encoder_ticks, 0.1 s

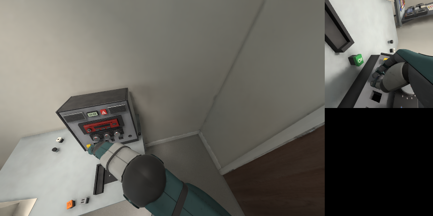R joints -101 52 82 1 -51, -55 705 94, 40 38 -83, -75 65 -7, 5, tips 15 37 124, 21 56 125, 4 59 126. Torso joints 600. Base. Head 42 48. Camera -1 226 790, 50 45 -74, 67 -74 0
903,2640,2978,2063,1468,5,15,37,124,21,56,125,4,59,126,600,0,0,2048,2529,2594

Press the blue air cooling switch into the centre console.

899,2630,2993,2058,1472,5,15,37,124,21,56,126,4,58,126,600,0,0,2048,2529,2594
